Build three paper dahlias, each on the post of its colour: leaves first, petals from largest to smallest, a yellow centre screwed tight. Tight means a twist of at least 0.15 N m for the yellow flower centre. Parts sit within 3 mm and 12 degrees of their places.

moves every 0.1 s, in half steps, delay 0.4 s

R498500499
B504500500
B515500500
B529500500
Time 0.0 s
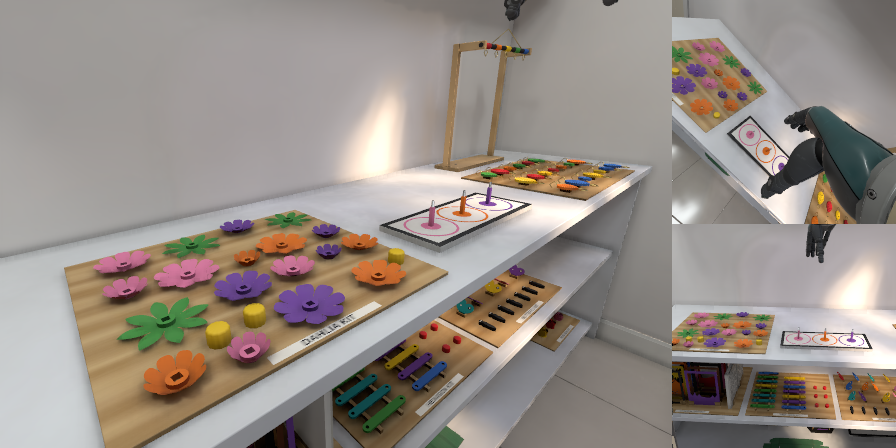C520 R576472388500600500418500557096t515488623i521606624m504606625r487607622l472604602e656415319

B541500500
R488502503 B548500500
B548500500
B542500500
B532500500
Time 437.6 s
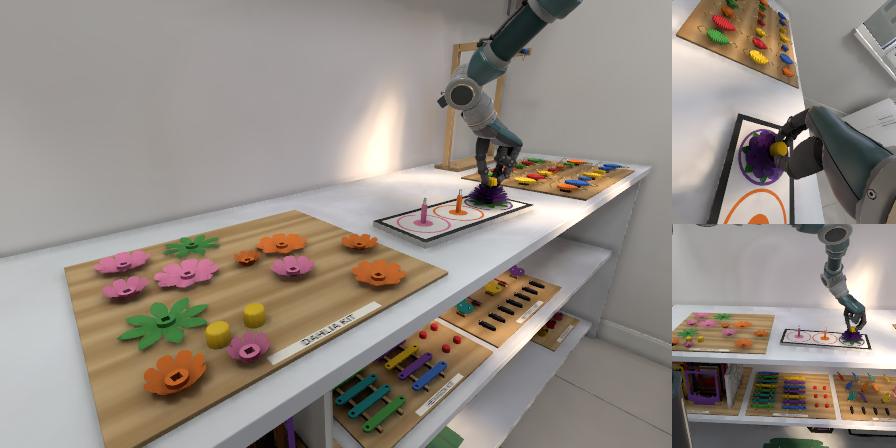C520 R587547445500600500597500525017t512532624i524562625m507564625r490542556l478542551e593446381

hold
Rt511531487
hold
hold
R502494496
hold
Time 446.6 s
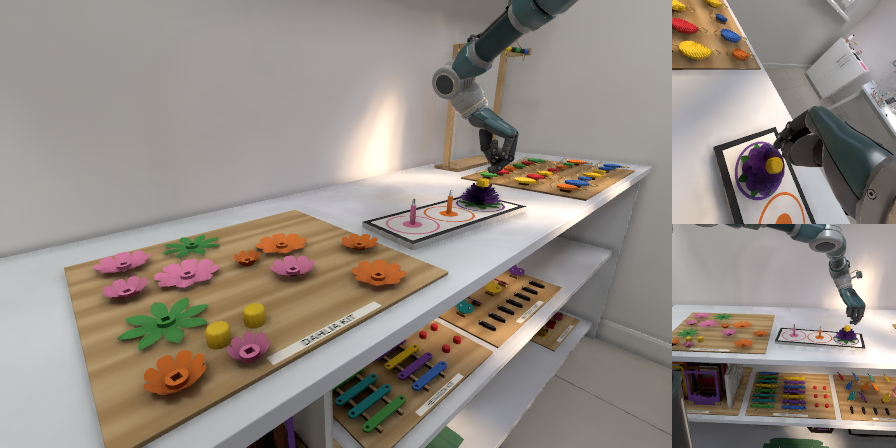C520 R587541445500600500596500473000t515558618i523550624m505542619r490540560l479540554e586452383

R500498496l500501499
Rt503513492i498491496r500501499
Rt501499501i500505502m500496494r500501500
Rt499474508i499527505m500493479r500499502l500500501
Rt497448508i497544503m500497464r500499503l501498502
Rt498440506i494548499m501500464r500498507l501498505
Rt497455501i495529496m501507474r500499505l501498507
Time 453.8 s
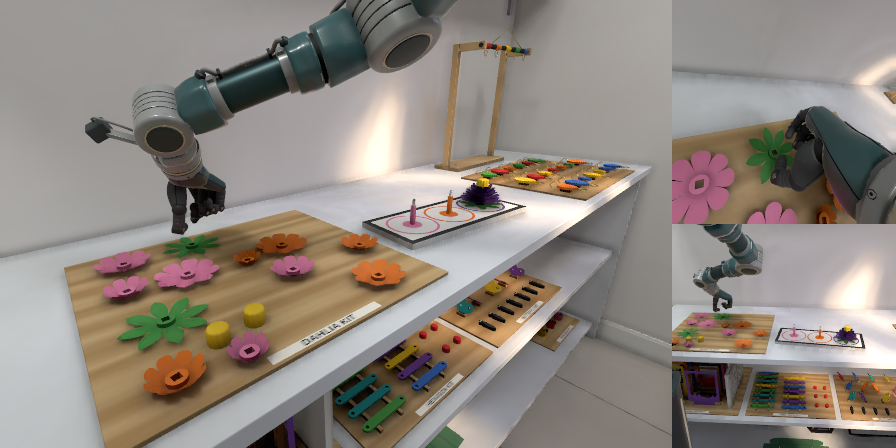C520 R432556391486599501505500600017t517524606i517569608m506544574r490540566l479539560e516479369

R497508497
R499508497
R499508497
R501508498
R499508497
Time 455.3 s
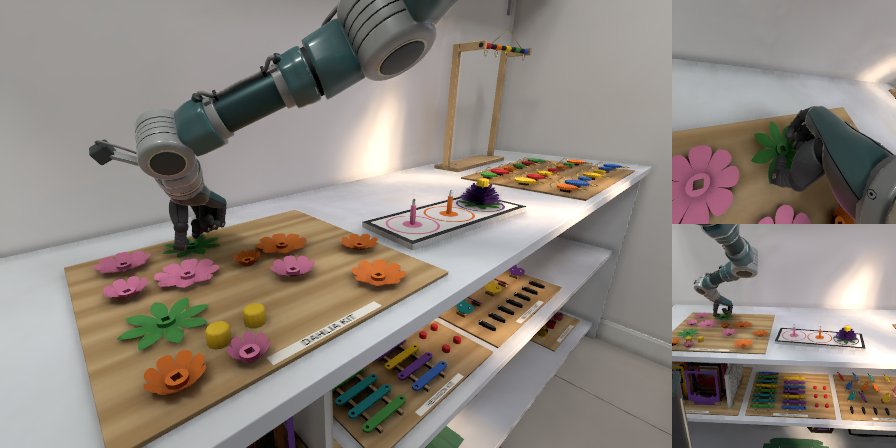C520 R431564391486599501505500600017t517524606i517569608m506544574r490540566l479539560e513482366

R502502496
R502502496
hold
R501498498
hold
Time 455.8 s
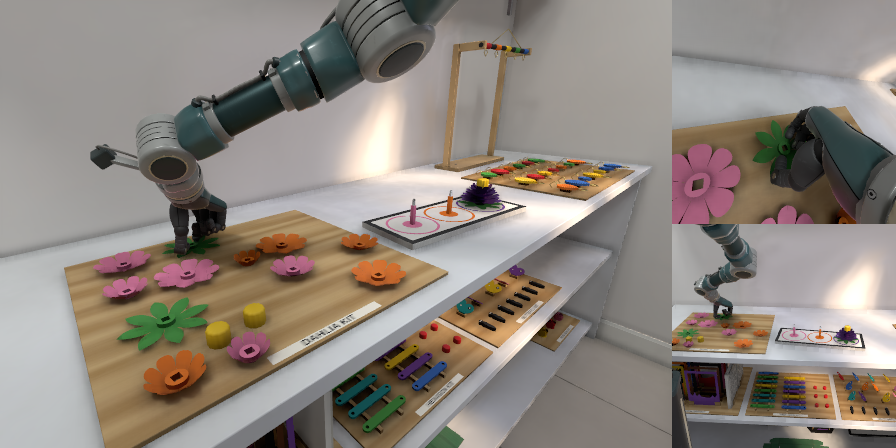C520 R431565391486599501505500600017t517524606i517569608m506544574r490540566l479539560e513482365

Rt501500501
hold
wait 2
Ri500499500
Rt500505500i500495500
hold
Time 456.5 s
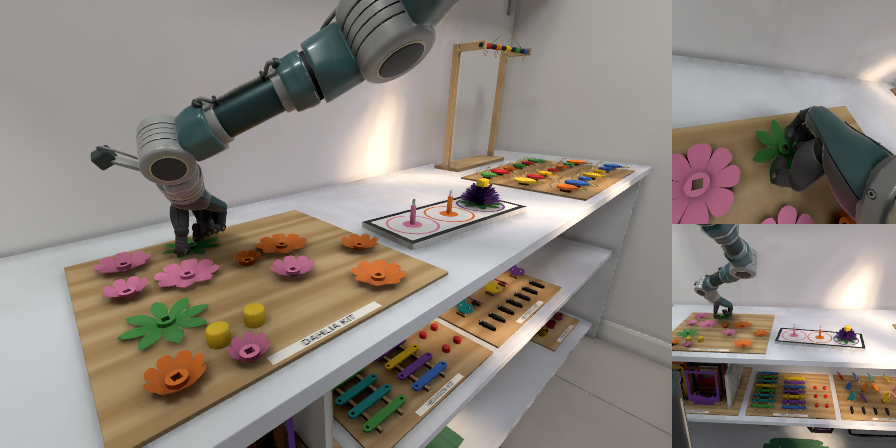C520 R431565391486599501505500600017t517525607i517569608m506544574r490540566l479539560e513482365

Ri500495500
Ri501495500
Rt500501500i501495500
Rt500502500i501495500
Rt500499499i500499499
Rt500501498i500498498m500500498r500500499l500500499
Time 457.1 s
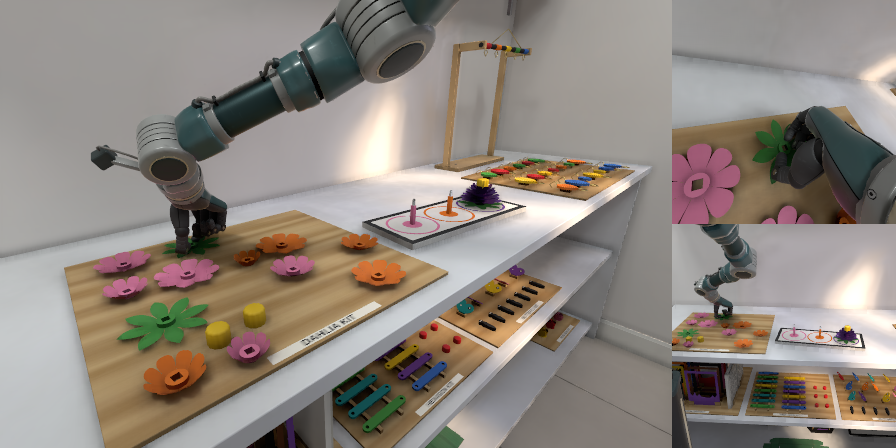C520 R431565391486599501505500600010t517529607i518564608m506544574r490540566l479539560e513482365

R502500496t500503498i500497498m500500497r500500497l500500497
Rt501504499i501496499m500500497l501500497
Rt500502499i500497499m500500497r500500497
Rt500501499m500500497r500500497l500501498
Rm500500497
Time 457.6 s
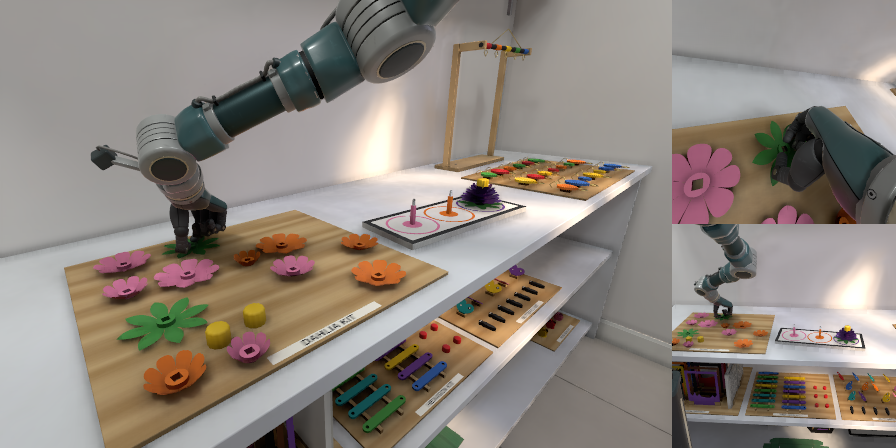C520 R431565391486599501505500600008t517529606i518561607m506544573r490540565l479539559e513482365

R501500498r500501498
Rl500500499
Rt500502499i501496499m500500499r500501499
Ri501495498m500500498r500501498l500501498
Rt500503498m500500497
R501498498m500500497r500501498l500501498
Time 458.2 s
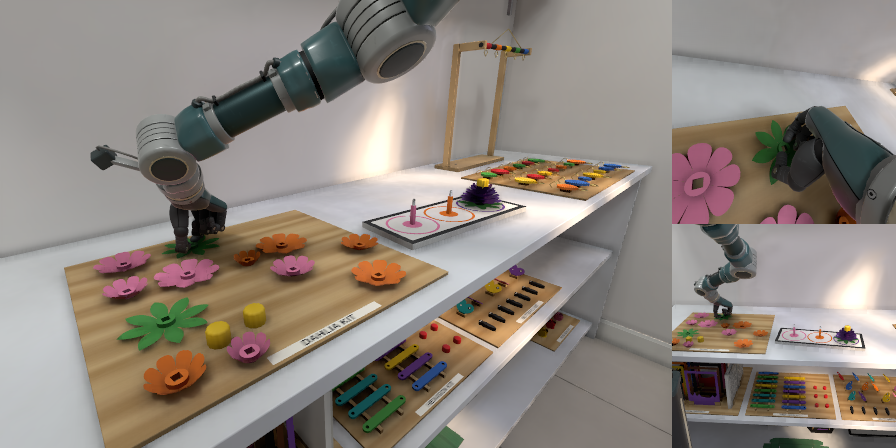C520 R431565391486599501505500600008t518530606i518562608m506544568r490541560l479540555e513482365

R501496498r500501498l500501498
R501494498m500501498
R501488498t499501499i500496498m500501500
R501480498t499500499m500500502r500500501l501499501
R503472499r500499502l501499502
R504468500i501497499m500499503r500499503
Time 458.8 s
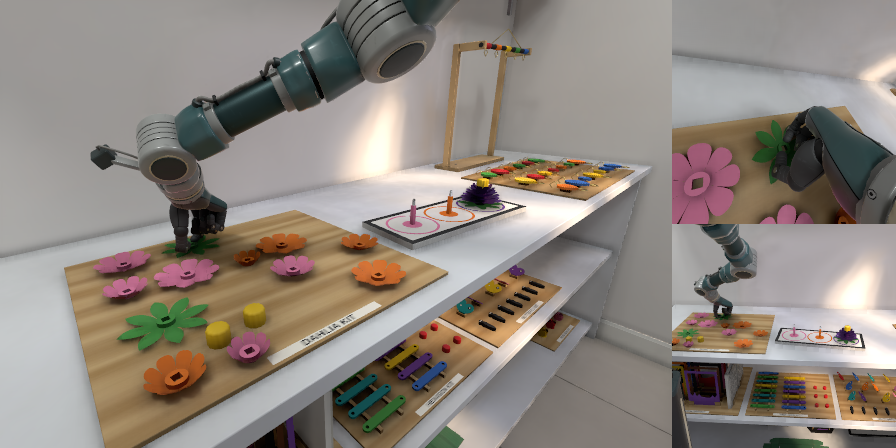C520 R431565391486599500505500600008t518531606i518562608m506544564r490542557l478542552e513482365

R514462502
R528458506
R543456511500502500500
R557460515
R567466517500502500500t500502499i500497498e562476539
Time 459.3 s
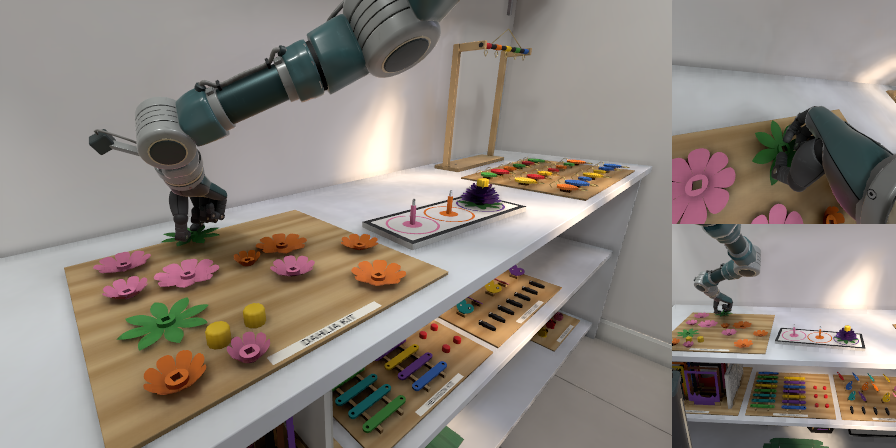C520 R433558391486599501505500600008t517530606i518561608m506544567r490541560l479541554e516480369

R574472520500502500500i500496498m500500499r499500499
R580476523498502499500t500503499m500501498r499501498l500500499
R588482524498502499500t500503498i501495498
R590488525500502500500m500501497r500501498l500501498
R591496526501502498500t500502498i501496498m500500498
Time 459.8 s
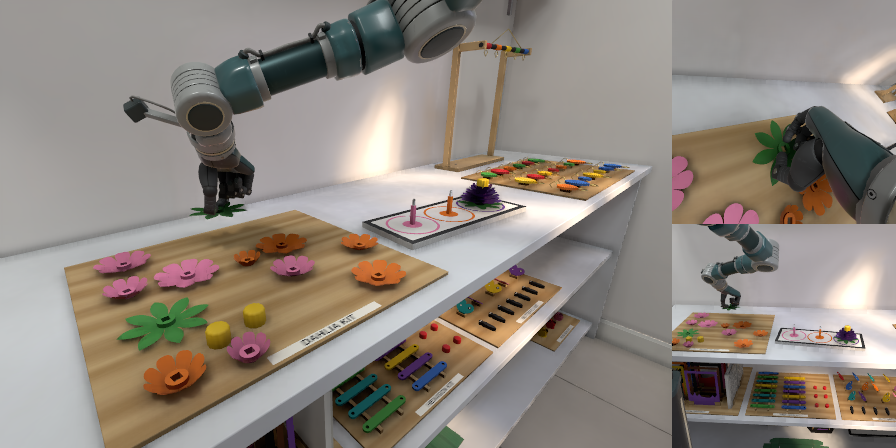C520 R448548396486599501506500600008t518530607i518561608m506544567r490541560l479541554e532474379

R590498525501502498500t499500499i500497498m500499500r501500500l500500501e574472516
R590500525500504500500m500499502r500499501
R590498525m500500503r500499502l500499502
R592498524498502499500t500501499
R590498523498502499500
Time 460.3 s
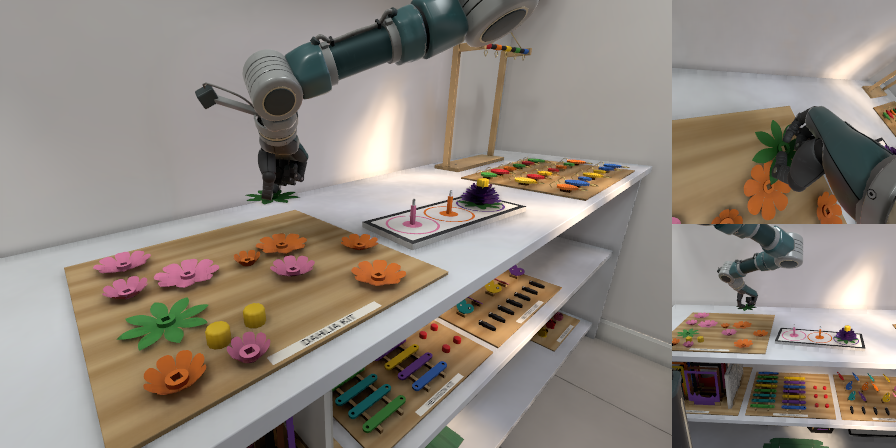C520 R470545402486599501508500600008t518530607i518562608m506545564r490542558l478542552e550470384

R590498525500502500500
R591498526501502498500
R591500526501504498500
R591500526500504500500
R591500526
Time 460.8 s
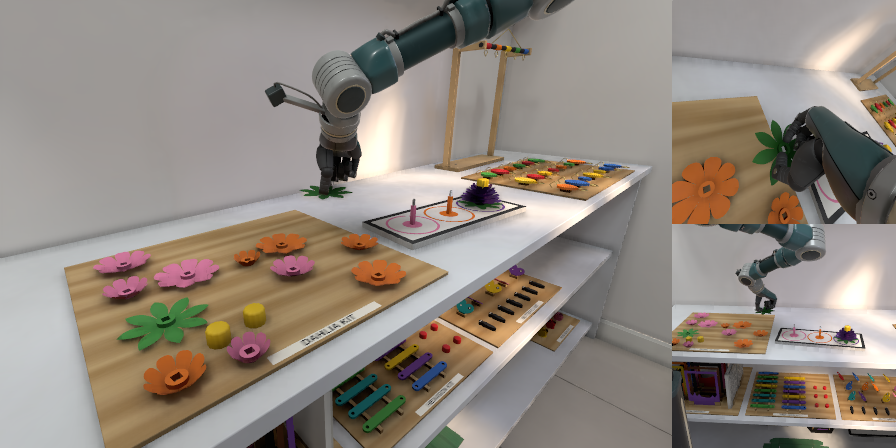C520 R496545410486599501511500599008t517530606i518561608m506544567r490541560l478541554e574459385

R591498526500502500500
R588498524
R587498522500504500500
R587498522
R581498521
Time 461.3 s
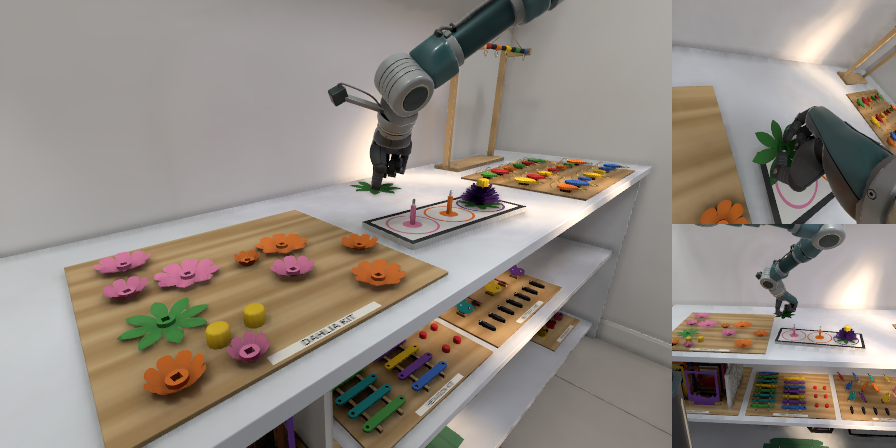C520 R521546417486599502513500599008t517530606i518561608m506544567r490541560l478541554e590447382

R572500519501502498500
R564502518
R557504515500502500500
R551506514500502500500
R541508512500502500500
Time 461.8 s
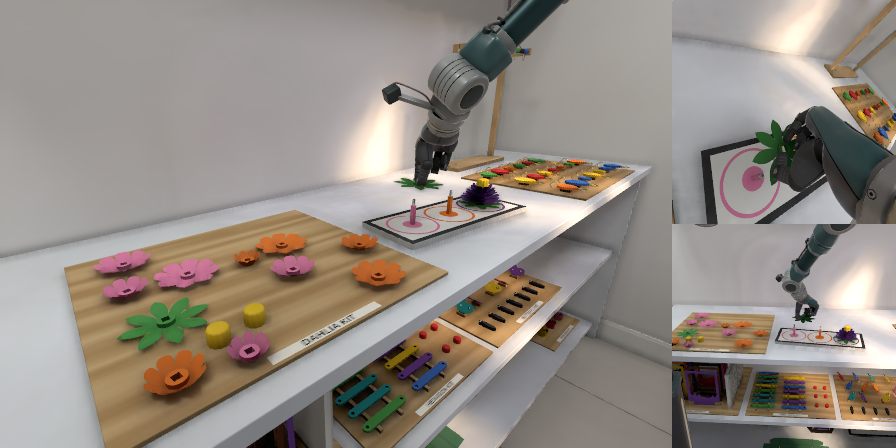C520 R543546424487599502515500599008t517530606i518561608m506544567r490541560l478541554e598437378

R533506509
R526504505
R520502505
R513502501
hold
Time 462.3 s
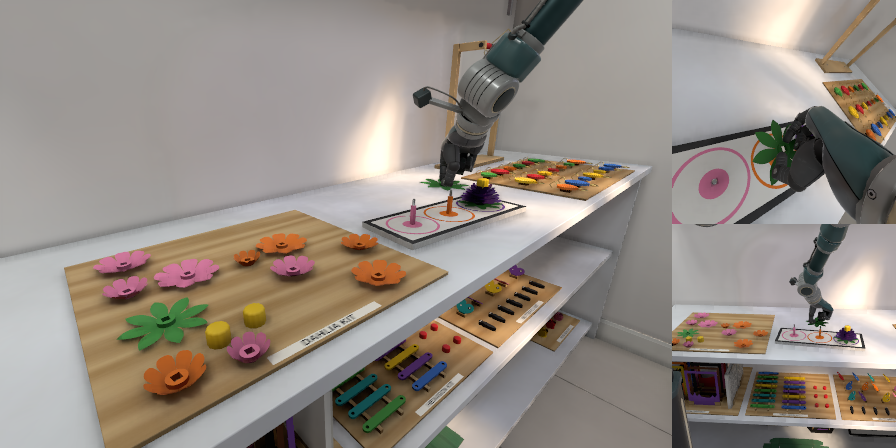C520 R556548427487599502517501599008t517530606i518561608m506544567r490541560l478541554e600433377

R501500498
hold
hold
hold
hold
hold
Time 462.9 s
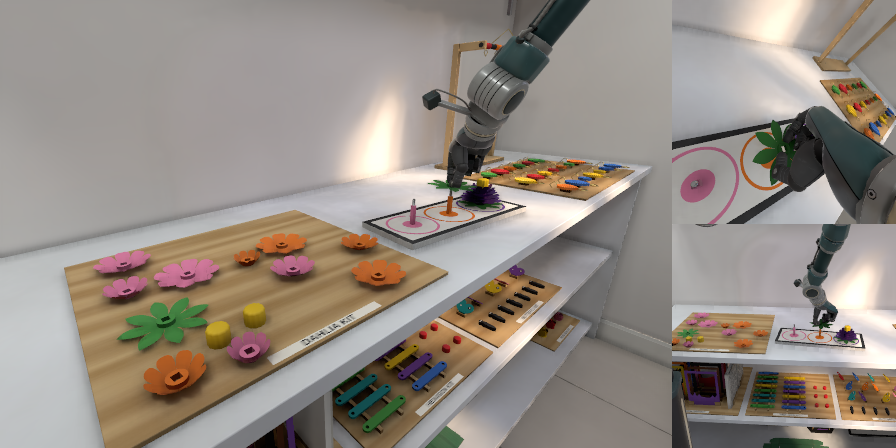C520 R559548428487599502517500599008t517530606i518561608m506544567r490541560l478541554e601433377

R499498497
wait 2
R499498497
R497500497499502497500
R498500495500504496500
R498502495500504496500
R499504497
R499506497
R501506498
R501506498501500498500
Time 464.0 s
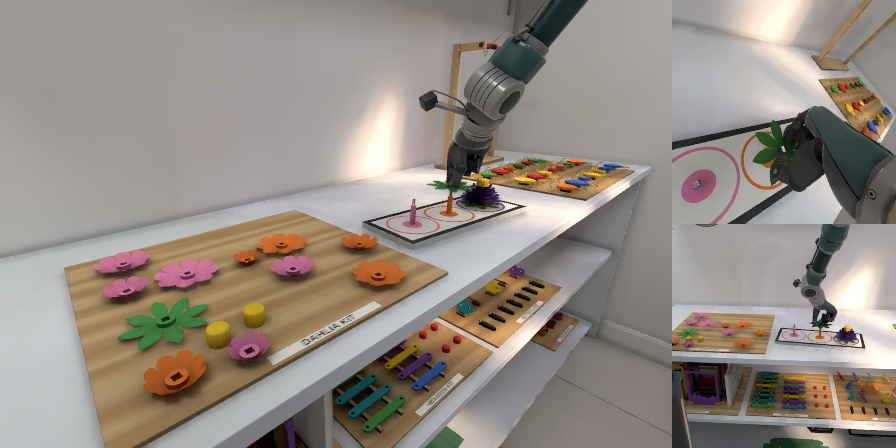C520 R558549428489599502519500598008t517530606i518561608m506544567r490541560l478541554e600434377

R501506498
R502508496
R502508496
R499506497
R499504497
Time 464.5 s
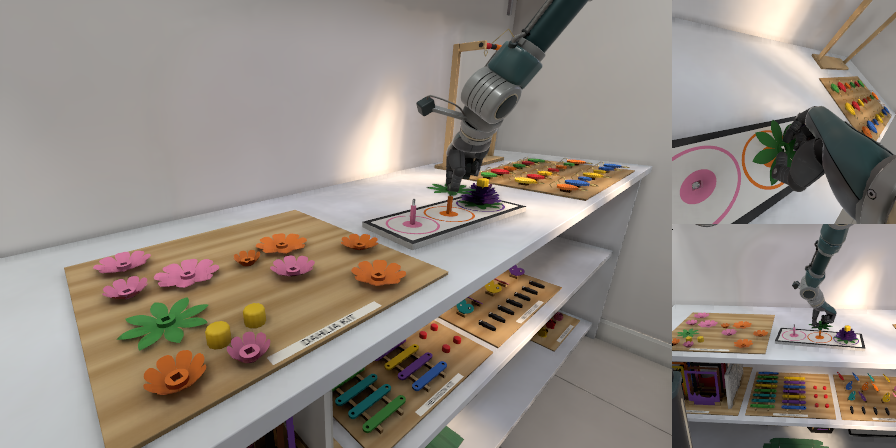C520 R558551428490600502519500598008t517530606i518561608m506544567r490541560l478541554e600435378

hold
hold
hold
hold
R501500498498500499500
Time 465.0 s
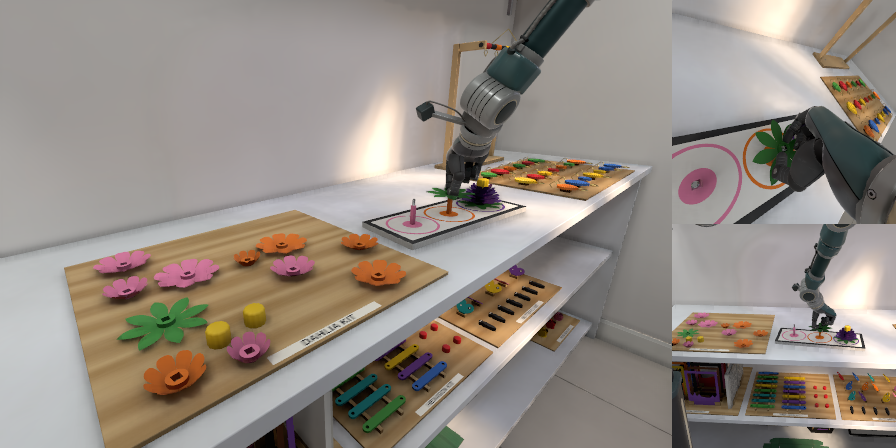C520 R558553428490600502519500598008t517530606i518561608m506544567r490541560l478541554e599437378

hold
R500500500
R500500500
R501502498
R500502496
R500504496
hold
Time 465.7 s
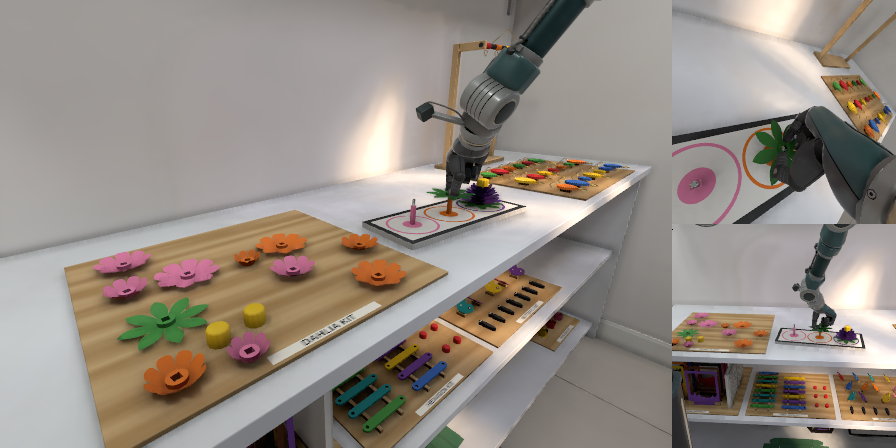C520 R558553428491600501519501598008t517530606i518561608m506544567r490541560l478541554e599437378

R501504498
R501504498
R501498498
hold
hold
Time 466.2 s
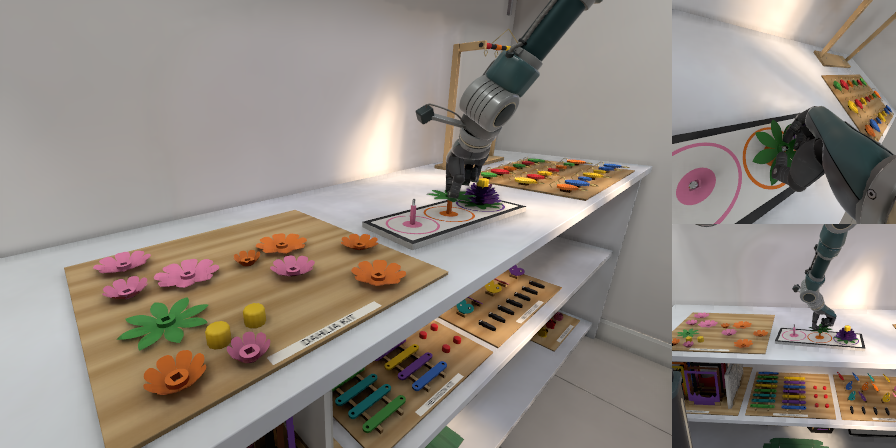C520 R558554428491600501519501598008t517530606i518561608m506544567r490541560l478541554e598438378

R499498497
hold
hold
hold
hold
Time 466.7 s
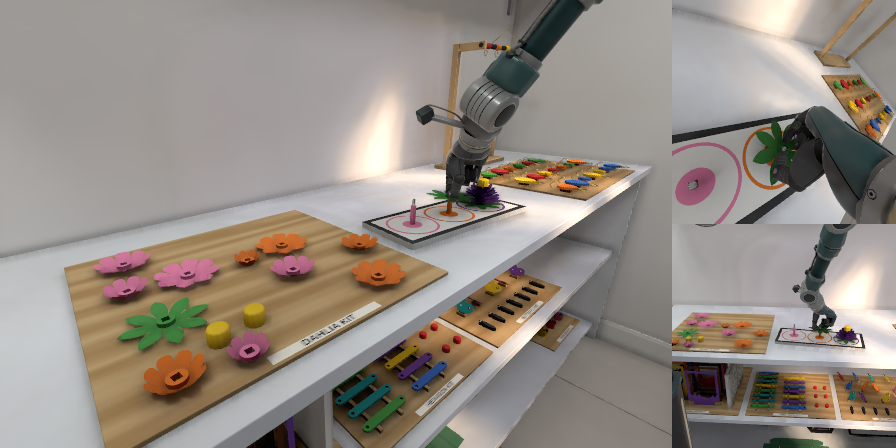C520 R558554428491600501519501598008t518530606i518561607m506544567r490541560l478541554e598438378

hold
hold
R500500496
R500504496
R499508497
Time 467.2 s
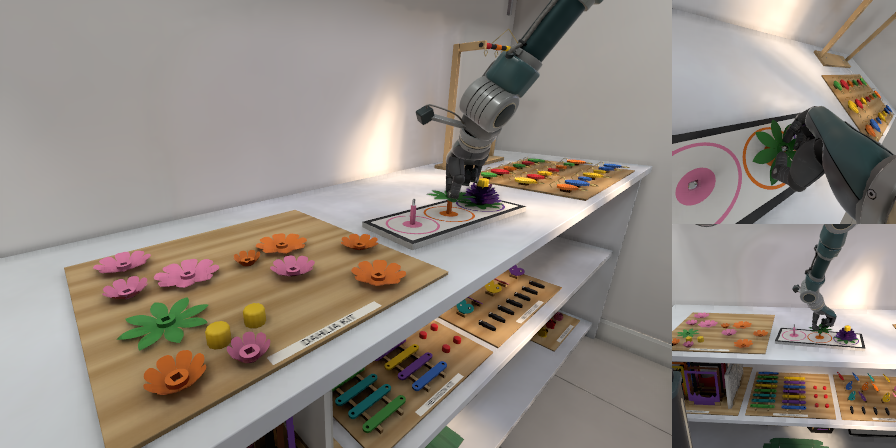C520 R558554428491600501519501598008t517530606i518561607m506544567r490541560l478541554e598438378

R501510498
R501510498
R501508498
R499508497
R499510497
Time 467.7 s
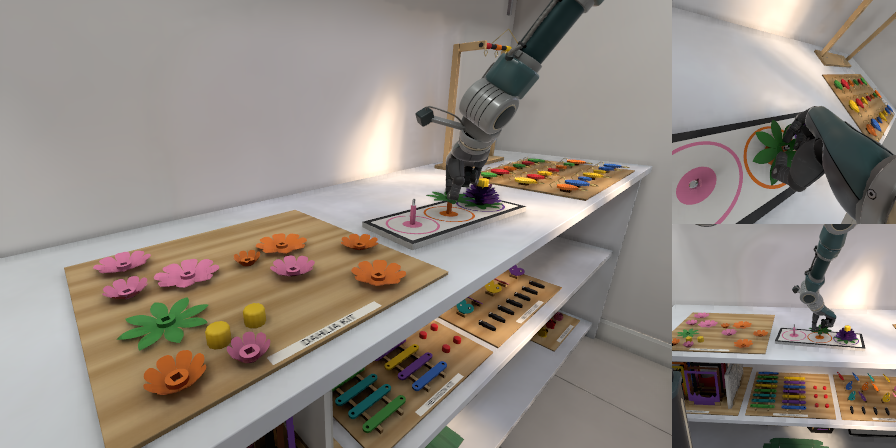C520 R558555428491600501519501598008t517530606i518561607m506544567r490541560l478541554e598439379

R499510497
R501510498
R501508498
R501508498
R502508496
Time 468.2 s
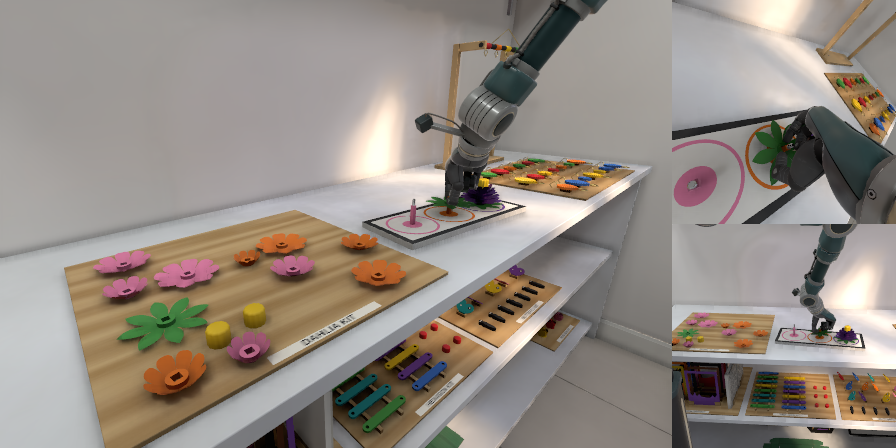C520 R558558428491600501519501598008t517530606i518561607m506544567r490541560l478541554e597441379

R500510496
R499510497
R499510497
R498508499t500503498
R498506499
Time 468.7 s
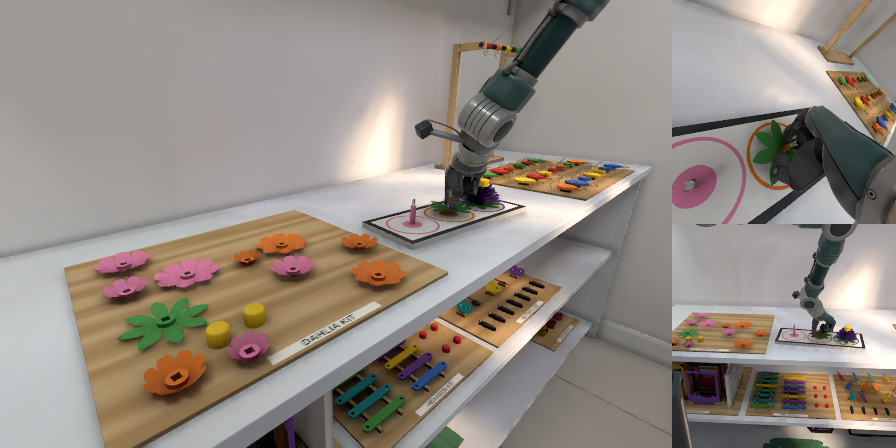C520 R558561428491600501519501598008t517530606i518561607m506544567r490541560l478541554e596443379

hold
R501498498i501496499m500500499r500501499l501500499
hold
Rm500500498r500501498
hold
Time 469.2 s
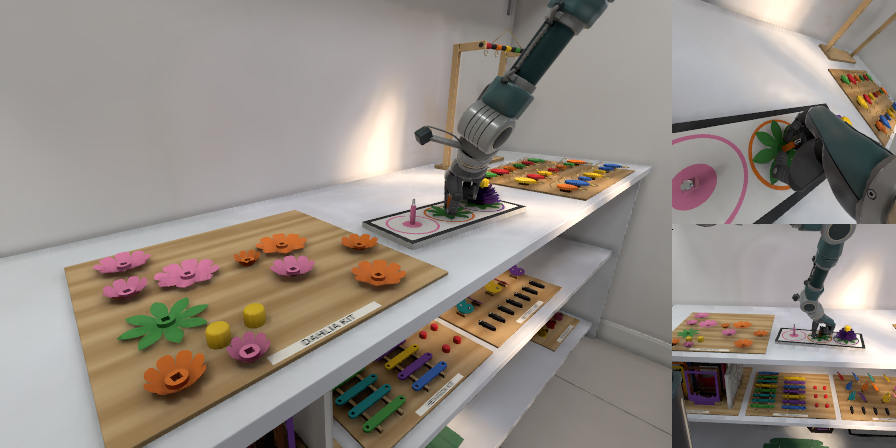C520 R558563428491600501519501598008t518530606i518562607m506544567r490541560l478541554e595445379

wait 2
Rt499502499i500497499
Rt500501500i500499500
R499500497t500499500i500501500
Rt500498500i500502500
Rt500497500i500503500
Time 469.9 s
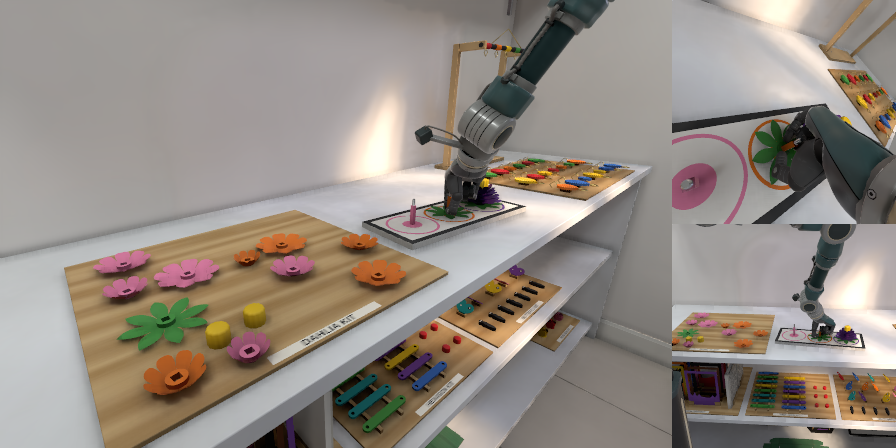C520 R558563428491600501519501598008t518530607i518562608m506545565r490542558l479541553e595445379

Rt500497500i500503500
R499498497t499495501i499506500m500500502r500500502l500500502
Rt499497500m500499506l500500503
Rm500500506r500497504
Rm500501507r500498504l500500503
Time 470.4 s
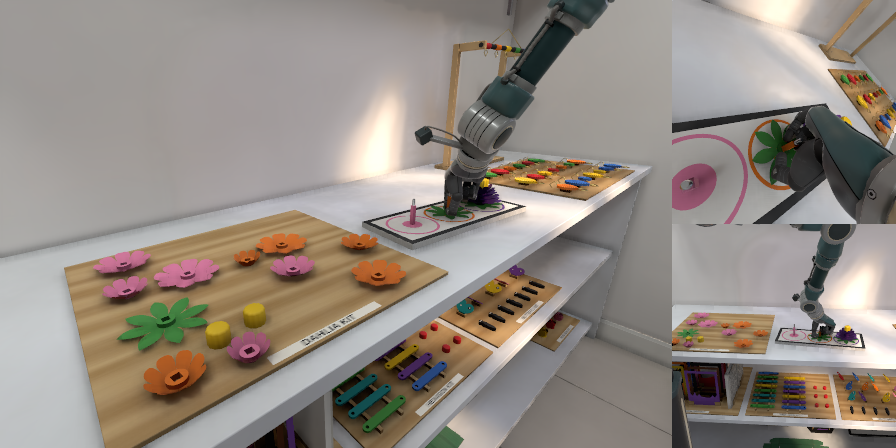C520 R558563428491600501519501598011t518528607i518564608m506545565r490542558l479541553e595445379

Rm500500506r500499504
Rm500499505r500501503
Rm500499501r500500502l500500501
Rr500500502
Rl500499501
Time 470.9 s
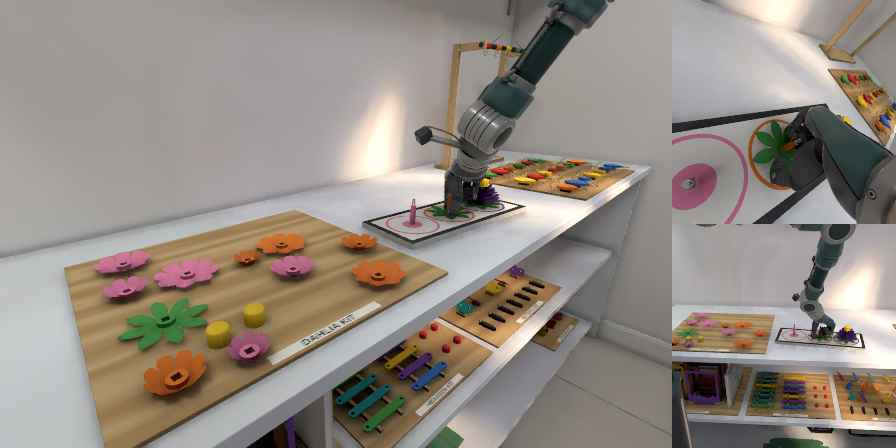C520 R558563428491600501519501598018t517525607i517569608m506545572r490540563l479540557e595445379

Rl500499502
Rl500499501
hold
Rl501500500
hold
R499496497
R499492497
R501488498
R501482498
R499472497
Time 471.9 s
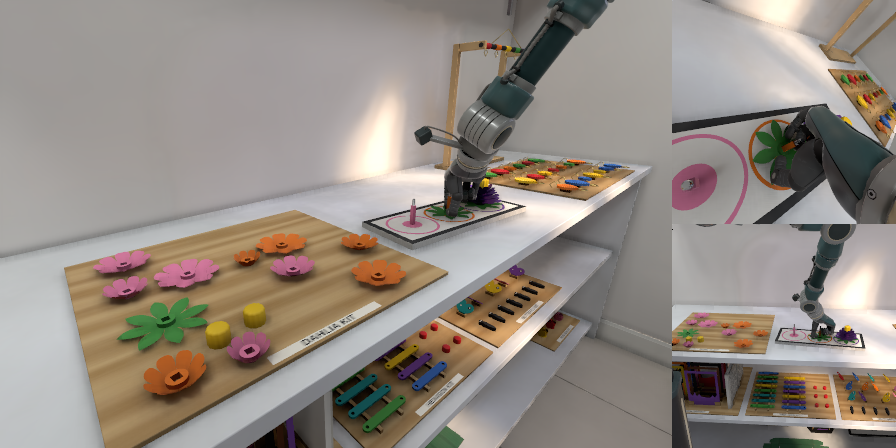C520 R558563428491600501519501598017t517525607i517569608m506544575r490540566l479539559e595445379

R501466498
R500462496
R502462496
R501462498
R501464498
